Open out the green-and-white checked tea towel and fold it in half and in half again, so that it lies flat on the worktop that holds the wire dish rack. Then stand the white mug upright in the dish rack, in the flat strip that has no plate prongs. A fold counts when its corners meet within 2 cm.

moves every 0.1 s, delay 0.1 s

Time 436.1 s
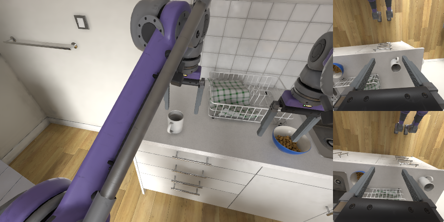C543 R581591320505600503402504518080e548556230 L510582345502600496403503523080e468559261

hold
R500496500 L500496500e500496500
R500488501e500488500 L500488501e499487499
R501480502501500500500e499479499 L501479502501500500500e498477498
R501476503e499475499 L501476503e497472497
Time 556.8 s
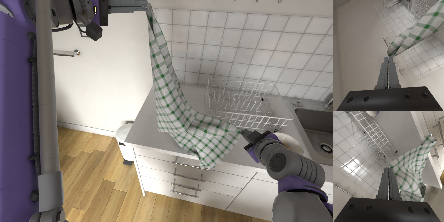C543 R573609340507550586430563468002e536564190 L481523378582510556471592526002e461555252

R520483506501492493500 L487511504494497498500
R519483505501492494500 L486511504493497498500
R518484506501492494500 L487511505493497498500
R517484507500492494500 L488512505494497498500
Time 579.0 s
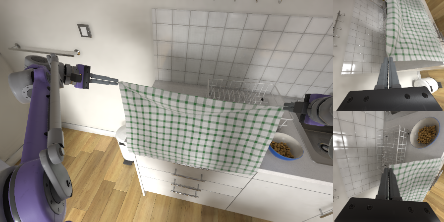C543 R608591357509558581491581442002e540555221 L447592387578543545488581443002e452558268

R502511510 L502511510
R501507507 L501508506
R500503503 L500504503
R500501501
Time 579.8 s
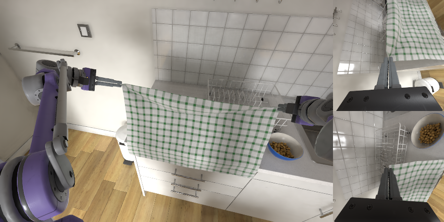C543 R608597362509558581491581442002e543555225 L448598392578543545488581443002e451560272

hold
hold
hold
hold
R501498502 L501498502
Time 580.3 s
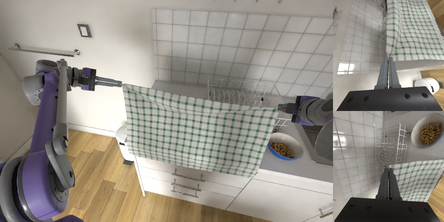C543 R608597362509558581491581442002e543555225 L448598392578543545488581443002e451560272

R502496504 L501495504
R502494507499500500500 L502493507499500501500
R502493508 L502493509499499501500
R502492510499500500500 L502492510499499500500
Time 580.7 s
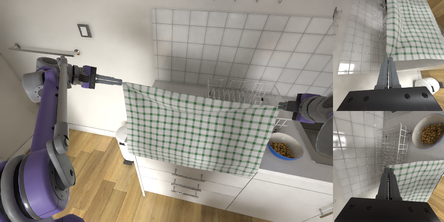C543 R609595363509559580491581442002e544555227 L448596394578544544487581442002e450560274

R503491510499500500500 L502491511499499500500
R503490511499500500500 L502490511499499501500
R502490511499500500500 L502490511
R502490511499500500500 L502491511499499500500
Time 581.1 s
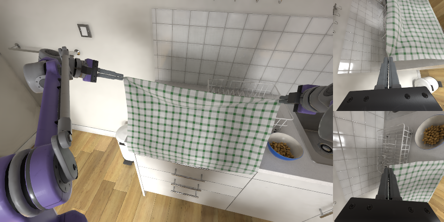C543 R610591368509561579490579440002e547555231 L449592398577546544487579440002e449561277

R502490511 L502492511499499500500
R502491511499500500500 L502491511499500501500
R502491510 L502491511499500501500
R502492509499500501500 L503492510499499501500
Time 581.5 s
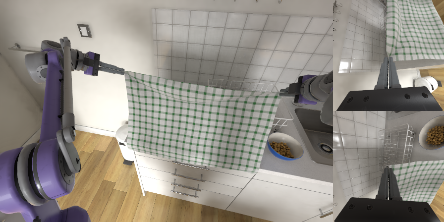C543 R611587372509562578490578438002e550555236 L450588403576548544487578439002e448564282

R502493509 L503493509
R502494507 L502494506
R501496505500500500500 L501496504
R500497502 L500498502500500500500
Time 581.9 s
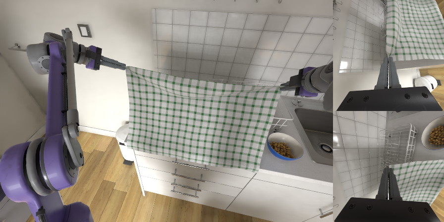C543 R612584376508563577490577437002e552556240 L451585406575549544486577438002e447566285

hold
hold
hold
hold
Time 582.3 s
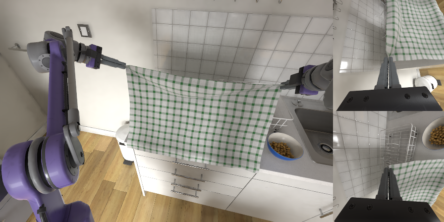C543 R612584377508563577490577437002e552556241 L451584407575549544486577438002e447566286

hold
hold
hold
hold
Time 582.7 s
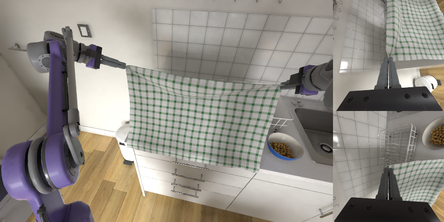C543 R612584377508563577490577437002e552556241 L451584407575549544486577438002e447566286

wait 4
R501500503 L501499502
R502500505 L501499504
R502500507 L501499507
R502500508 L502500509
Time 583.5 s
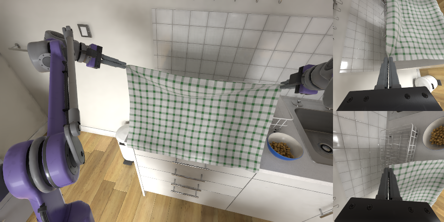C543 R612584378508563577490577437002e553556242 L451584408575549544486577438002e447567287

R502501510 L502501510
R502503511 L503503511
R502507511 L503508512
R503513511 L503513511
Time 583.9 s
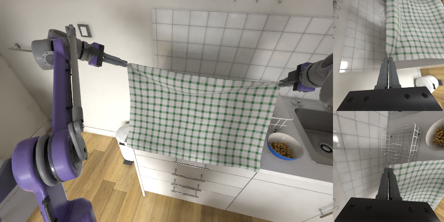C543 R613584382508563577490577437002e555557245 L452585412575549544486577438002e446569291

R503517510 L503516510
R502518508 L502518509
R502519506499500500500 L501520507499499500500
R502521505498500500500 L500522505
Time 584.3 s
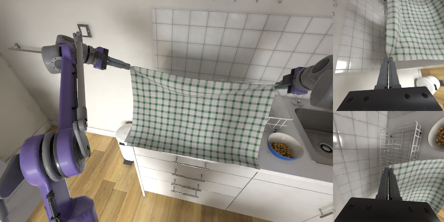C543 R614591386508563577490577437002e556558248 L453591416575549544486577438002e446571294

R501524503498500500500 L500524504498500501500
R500525502498500500500 L500525504
R499525501 L500525503498501500500
R499525501499500500500 L500525501
